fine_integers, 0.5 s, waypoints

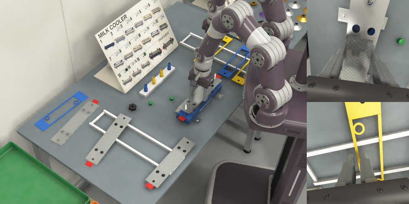R 331 -400 38, 0 0 -100, -90 44 0, 15. L 332 3 76, 2 4 -100, 91 -41 0, 58. Base. Camera 225 1334 1445, 15 -66 -73, -97 -23 0
33072,-40032,3781,-16617,26649,-37,1477,33171,284,7556,-26207,-16931,-616,5768,0,0,0

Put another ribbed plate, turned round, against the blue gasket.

33106,-40008,3769,-16619,26651,-34,1477,33158,287,7516,-26290,-16994,-332,4848,-1,6,1
